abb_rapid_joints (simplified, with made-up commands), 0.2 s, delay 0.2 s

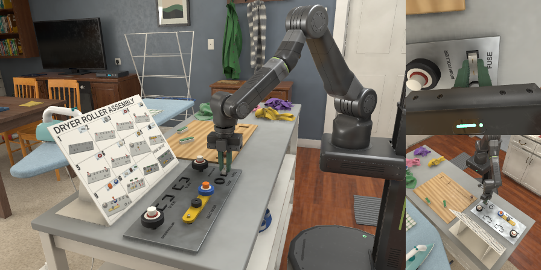R joints -52 52 70 0 57 140, 474 422 33, 0 0 -100, -100 -2 0, 14. Torso joints 430. Base. Camera 183 1329 484, 36 -88 -33, -93 -36 -4
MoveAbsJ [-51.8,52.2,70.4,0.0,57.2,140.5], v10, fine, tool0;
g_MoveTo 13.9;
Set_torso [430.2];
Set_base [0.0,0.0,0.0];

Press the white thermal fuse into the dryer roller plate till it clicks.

MoveAbsJ [-51.9,52.3,70.3,0.0,57.3,140.6], v10, fine, tool0;
g_MoveTo 27.9;
